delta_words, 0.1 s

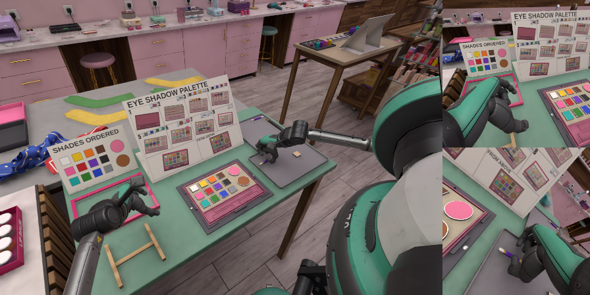R 194 645 678, 0 100 0, -56 0 83, 11, tips 17 29 106, 17 65 108, 6 44 74, -10 40 66, -21 39 59. L -189 551 392, 46 82 34, 60 0 -80, 45, tips 15 -6 124, 15 -87 126, 6 -44 74, -10 -40 66, -22 -39 59. Base. Camera 658, 2 66 75, 100 -3 0

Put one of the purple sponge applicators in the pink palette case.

R right 1 near 1 tipaway 0 open 1t500500500i500500500m500500500r500499500l500500499 Lt500500500i500500500m500500500r500500500l500500500
